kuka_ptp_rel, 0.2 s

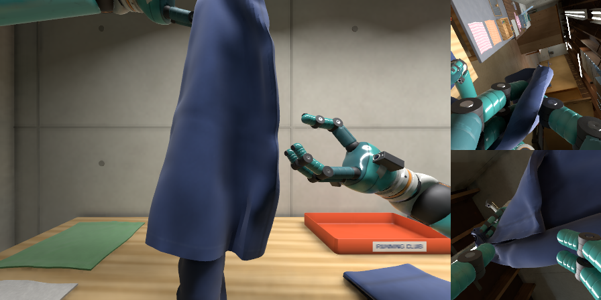R joints 35 32 -5 85 -31 66 -54, 495 -138 340, 8 87 48, -42 47 -78, 59, tips 0 -39 146, 12 38 147, -12 38 147. L joints 93 48 -34 69 -40 71 -64, 501 13 584, -9 -98 -17, -35 -13 93, 0, tips 0 11 146, 12 -5 147, -12 -4 147. Torso joints 486. Base. Head 0 0. Camera 198 0 315, 100 0 0, 0 -100 0

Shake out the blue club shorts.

R: PTP_REL {A1 0.81, A2 -4.74, A3 1.67, A4 -2.75, A5 -0.51, A6 2.37, A7 -8.78}
